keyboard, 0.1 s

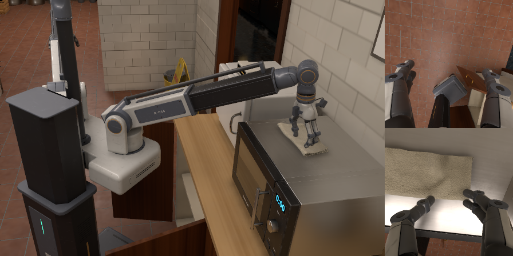R 406 660 1086, 13 99 2, 41 -3 -91, 54, tips 0 -36 146, 12 35 146, -12 35 147. L -692 672 2020, -6 98 19, 96 0 28, 126, tips 0 74 145, 12 -73 147, -12 -73 146. Camera 1896, 2 50 86, 100 -4 0

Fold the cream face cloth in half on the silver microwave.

R> f3
